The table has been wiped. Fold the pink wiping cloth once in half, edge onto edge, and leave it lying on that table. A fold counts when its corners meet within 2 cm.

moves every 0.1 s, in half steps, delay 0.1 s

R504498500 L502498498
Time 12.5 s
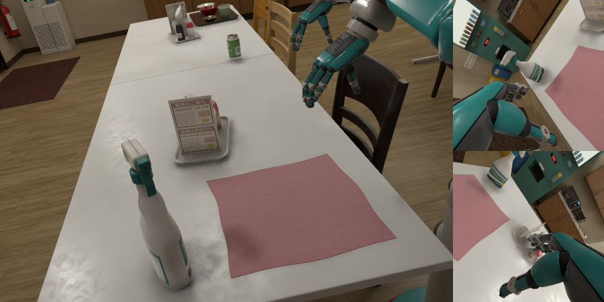C531 R539564458500600500401500486063t510492581i514569582m503570583r492570580l481569568e601545488 L532561384500600500599500514063t510508581i514431582m503430583r492430580l481431568e569534337

R504504498 L502504498e502522506
R502520498e496526496 L502520500e507558513
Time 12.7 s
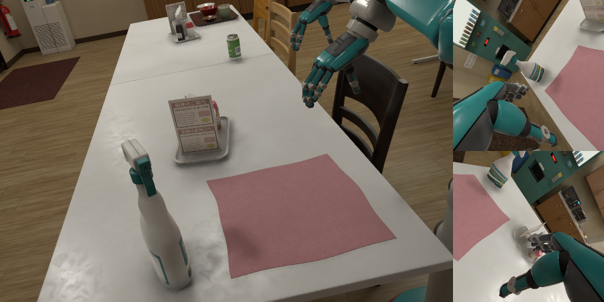C531 R540564458500600500401500486063t510492581i514569582m503570583r492570580l481569568e601545488 L532561384500600500599500514063t510508581i514431582m503430583r492430580l481431568e569534337

R502536498e496544494 L504536500e512586519
R502542500e496550494 L504544498e512594523
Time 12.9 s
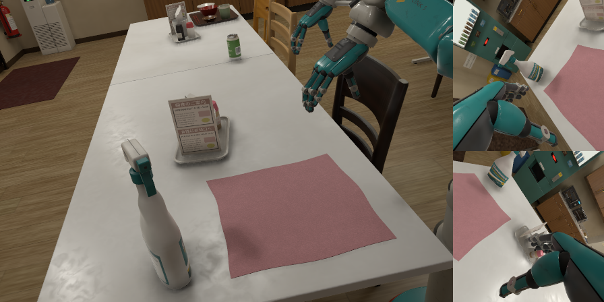C531 R539567458500600500401500486063t510492581i514569582m503570583r492570580l481569568e601547487 L532564385500600500599500514063t510508581i514431582m503430583r492430580l481431568e569539338

R504538500e496548496 L502540498e512590525
R504524500e496536496 L502526498e510572527
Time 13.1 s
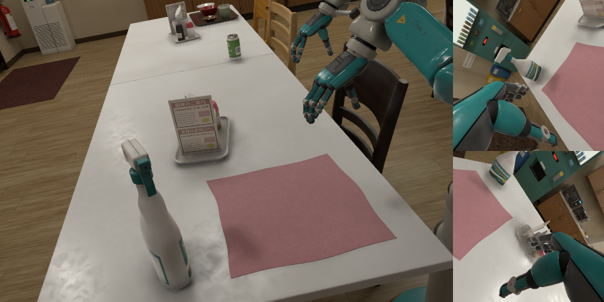C531 R539572458501600500401501486063t510492581i514569582m503570583r492570580l481569568e601553487 L532569385500600500599500514063t510508581i514431582m503430583r492430580l481431568e571549341

Le510544523
L504500498
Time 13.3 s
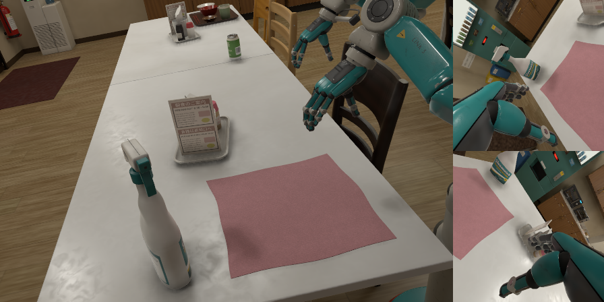C531 R539574458500600500401500486063t510492581i514569582m503570583r492570580l481569568e601557486 L532571384500600500599500514063t510508581i514431582m503430583r492430580l481431568e572557343

hold
hold
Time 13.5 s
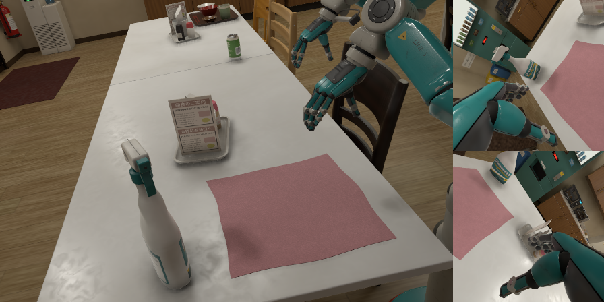C531 R540574458500600500401500486063t510492581i514569582m503570583r492570580l481569568e601557486 L532571384500600500599500514063t510508581i514431582m503430583r492430580l481431568e573560345

R487514487 L495518492
R470528472 L487538487
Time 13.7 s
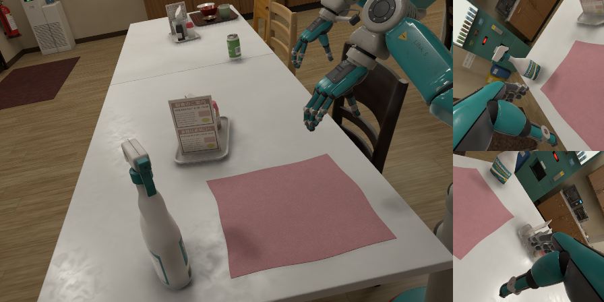C531 R539574458500600500401500486063t510492581i514569582m503570583r492570580l481569568e601557486 L532571384500600500599500514063t510508581i514431582m503430583r492430580l481431568e573559345

R453544460500498502500 L478558480500498502500
R442556452 L472570476
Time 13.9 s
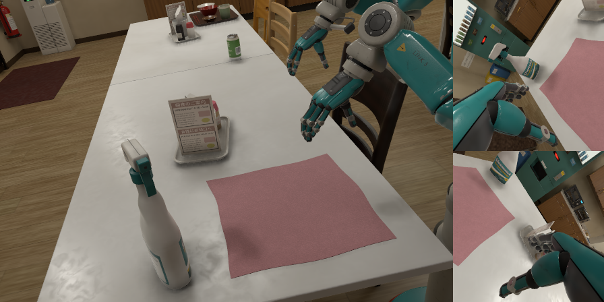C531 R535578455500600500401501486063t510492581i514569582m503570583r492570580l481569568e597558486 L530576383500600500599500514063t510508581i514431582m503430583r492430580l481431568e574561344

R438564449 L472578476
R438566449500498502500 L474580476
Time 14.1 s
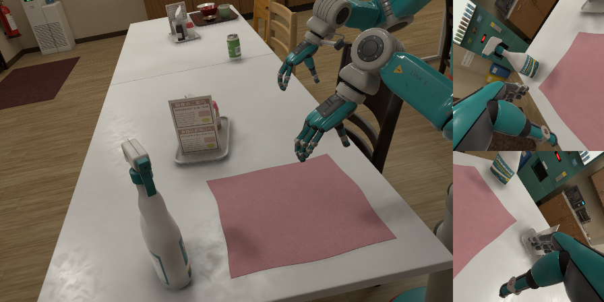C531 R528585450500600500401500486063t510492581i514569582m503570583r492570580l481569568e591560483 L526584380500600500599500515063t510508581i514431582m503430583r492430580l481431568e577562343

R440570449 L476582478500498502500
R444574452498498502500 L480582479
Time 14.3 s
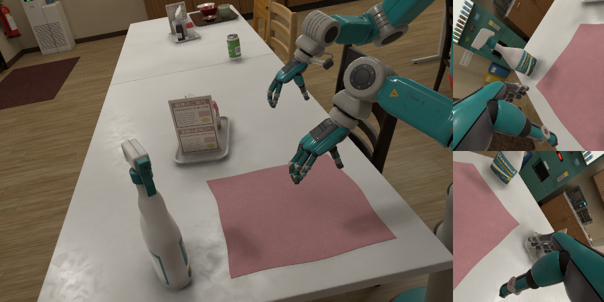C531 R521592445500600501401500485063t510492581i514569582m503570583r492570580l481569568e586565477 L523593378500600500599500515063t510508581i514431582m503430583r492430580l481431568e579564342

R448580456498498502500 L483584483500498502500
R455582459 L485582487
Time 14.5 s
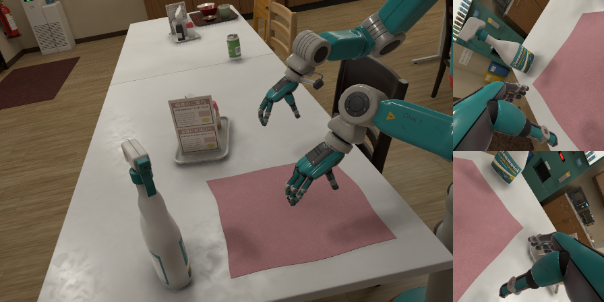C531 R515600440499600500401499485063t510492581i514569582m503570583r492570580l481569568e581568471 L521602376499600500599501515063t510508581i514431582m503430583r492430580l481431568e581566343

R463582469500498502500 L489578489500498502500
R474578478 L493570493
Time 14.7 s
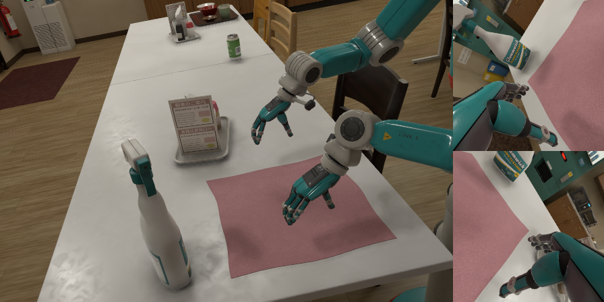C531 R511609436499600500401499484063t510492581i514569582m503570583r492570580l481569568e578570464 L519610375499600500599501516063t510508581i514431582m503430583r492430580l481431568e581568345

R487562487 L498556496
R495544492 L500538498
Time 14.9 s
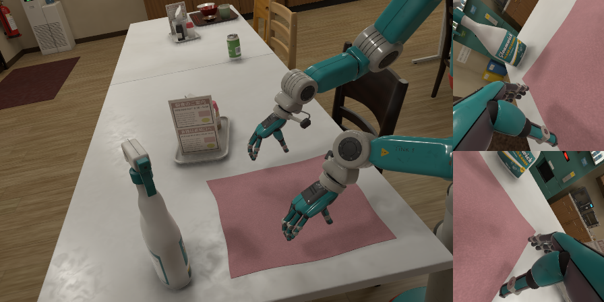C531 R508617434499600500401499483063t510492581i514569582m503570583r492570580l481569568e575572459 L518618374498600500599502517063t510508581i514431582m503430583r492430580l481431568e581569348

R502524498 L502518500
hold
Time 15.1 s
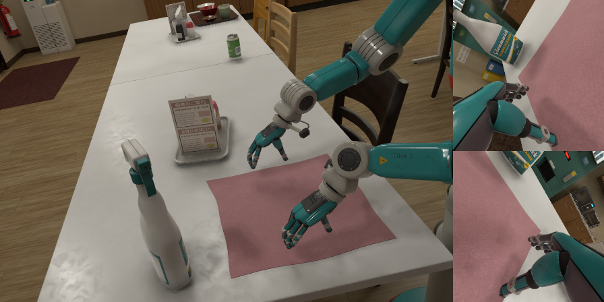C531 R507621434499600500401499483063t510492581i514569582m503570583r492570580l481569568e574572456 L518621374498600500599502516063t510508581i514431582m503430583r492430580l481431568e581570350

L504500500
hold
hold
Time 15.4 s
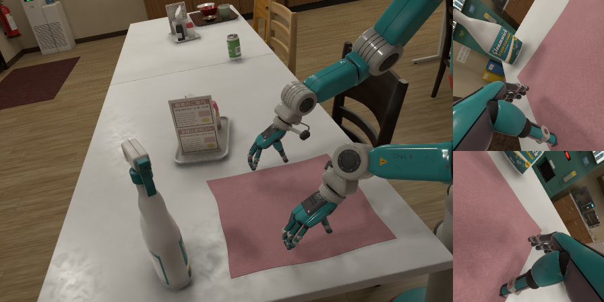C531 R508622434499600500401499483063t510492581i514569582m503570583r492570580l481569568e574572455 L518622374498600500599502516063t510508581i514431582m503430583r492430580l481431568e581570351

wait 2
L504496500
R504496498
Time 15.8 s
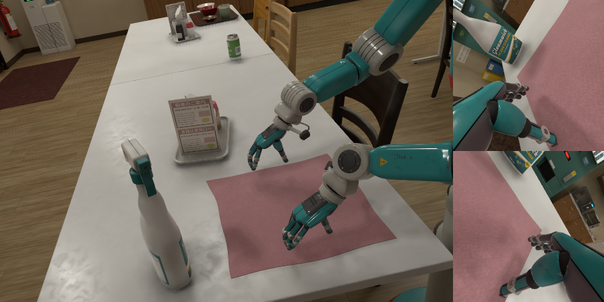C531 R508622434499600500401499483063t510492581i514569582m503570583r492570580l481569568e574572455 L518622374498600500599502516063t510508581i514431582m503430583r492430580l481431568e581570351

hold
R504498500
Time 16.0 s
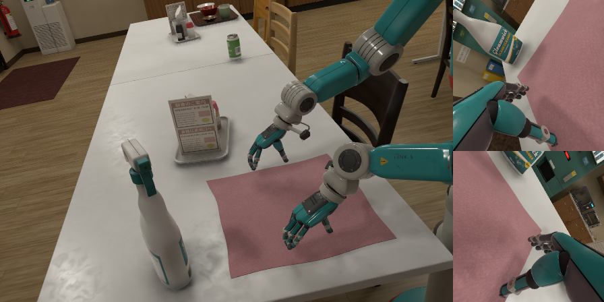C531 R508621434498600500401498483063t510492581i514569582m503570583r492570580l481569568e574572455 L519622374498600500599502517063t510508581i514431582m503430583r492430580l481431568e582570351

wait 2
R504506500 L502506498
R506520502498500502500 L504518498
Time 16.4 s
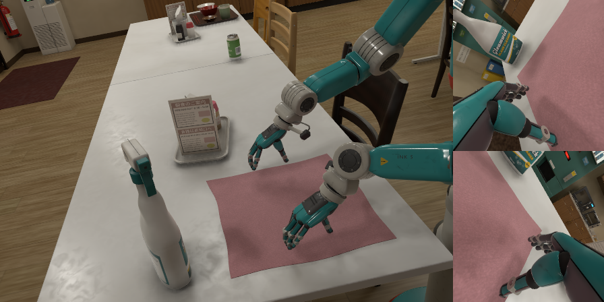C531 R508621434499600500401499483063t510492581i514569582m503570583r492570580l481569568e575572455 L519622374498600500599502517063t510508581i514431582m503430583r492430580l481431568e582570351

R506526502 L504526500500500502500
R504526502 L504526500
